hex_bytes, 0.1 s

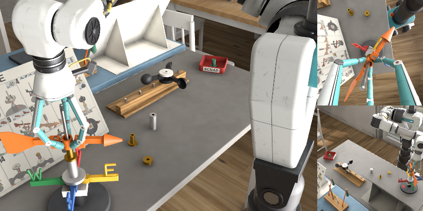R -206 506 612, -1 100 8, 9 8 -99, 18, tips 0 -19 199, 12 8 198, -12 6 198. Base. Camera 1462, 0 55 83, 100 0 0

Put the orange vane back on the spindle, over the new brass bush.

8027F58067C57FC800FB3800800800800800800800800800800800800
